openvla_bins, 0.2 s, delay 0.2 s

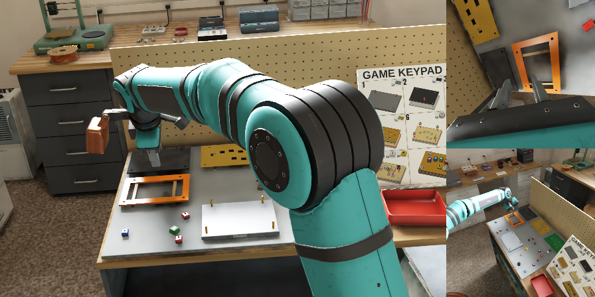R -164 13 1137, 5 61 79, 3 79 -62, 40. Base. Camera 1412, -6 -87 -49

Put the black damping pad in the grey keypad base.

129 127 128 128 128 128 93 128 128 128
